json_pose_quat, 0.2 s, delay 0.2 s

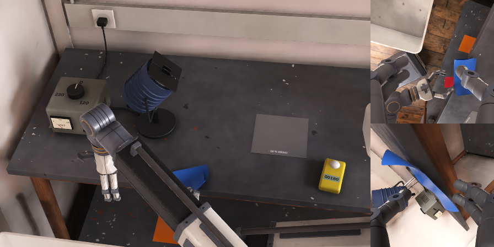R 608 63 19, 87 -32 -38, -9 65 -76, 63, tips 0 -41 146, 12 40 146, -12 39 146. L 633 259 242, 0 0 -100, 85 -53 0, 70, tips 0 45 145, 12 -43 147, -12 -43 147. Camera -282 581 1453, 59 -36 -73, -57 -82 -6
{"right": {"position": [0.608, 0.063, 0.019], "rotation": [0.444, -0.246, 0.792, -0.340], "gripper": 0.063, "thumb": [0.000, -0.041, 0.146], "index": [0.012, 0.040, 0.146], "middle": [-0.012, 0.039, 0.146]}, "left": {"position": [0.633, 0.259, 0.242], "rotation": [0.001, 0.874, 0.486, 0.000], "gripper": 0.070, "thumb": [0.000, 0.045, 0.145], "index": [0.012, -0.043, 0.147], "middle": [-0.012, -0.043, 0.147]}}

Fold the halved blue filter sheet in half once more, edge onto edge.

{"right": {"position": [0.609, 0.062, 0.037], "rotation": [0.505, -0.054, 0.816, -0.275], "gripper": 0.030, "thumb": [0.000, -0.018, 0.142], "index": [0.012, 0.022, 0.144], "middle": [-0.012, 0.022, 0.144]}, "left": {"position": [0.633, 0.259, 0.243], "rotation": [0.001, 0.840, 0.542, -0.001], "thumb": [0.000, 0.045, 0.146]}}
